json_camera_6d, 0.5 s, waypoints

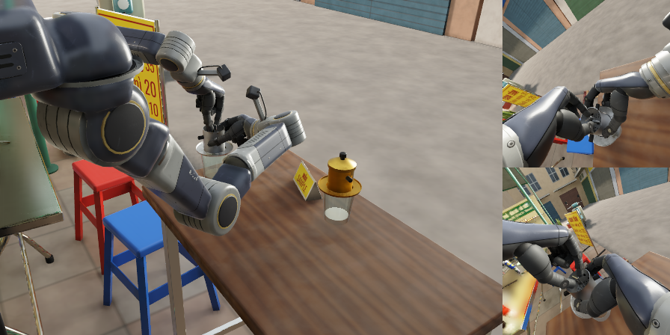R -90 -77 1188, -87 35 34, 15 -47 87, 49, tips 16 15 124, 24 79 125, 7 79 126, -10 43 56, -22 42 51. L -95 -108 1171, 0 88 48, -45 43 -78, 2, tips 15 -34 124, 16 -59 125, 6 -44 74, -10 -40 66, -21 -39 59. Base. Camera 1437, 0 -88 -48
{"right": {"position": [-0.090, -0.077, 1.188], "rotation": [-0.465, -0.809, -0.358, 0.154, -0.473, 0.868], "gripper": 0.049, "thumb": [0.016, 0.015, 0.124], "index": [0.024, 0.079, 0.125], "middle": [0.007, 0.079, 0.126], "ring": [-0.010, 0.043, 0.056], "little": [-0.022, 0.042, 0.051]}, "left": {"position": [-0.095, -0.108, 1.171], "rotation": [0.892, 0.219, -0.395, -0.452, 0.429, -0.782], "gripper": 0.002, "thumb": [0.015, -0.034, 0.124], "index": [0.016, -0.059, 0.125], "middle": [0.006, -0.044, 0.074], "ring": [-0.010, -0.040, 0.066], "little": [-0.021, -0.039, 0.059]}, "base": [0.000, 0.000, 0.000]}

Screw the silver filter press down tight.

{"right": {"position": [-0.090, -0.075, 1.188], "rotation": [-0.467, -0.810, -0.356, 0.154, -0.470, 0.869], "gripper": 0.034, "thumb": [0.017, 0.039, 0.119], "index": [0.022, 0.066, 0.124], "middle": [0.006, 0.067, 0.123], "ring": [-0.010, 0.043, 0.055], "little": [-0.021, 0.041, 0.052]}, "left": {"position": [-0.095, -0.108, 1.172], "rotation": [0.460, 0.428, -0.778, -0.888, 0.218, -0.405], "gripper": 0.000, "thumb": [0.015, -0.039, 0.124], "index": [0.016, -0.055, 0.126], "middle": [0.006, -0.044, 0.074], "ring": [-0.010, -0.040, 0.066], "little": [-0.021, -0.039, 0.059]}, "base": [0.000, 0.000, 0.000]}
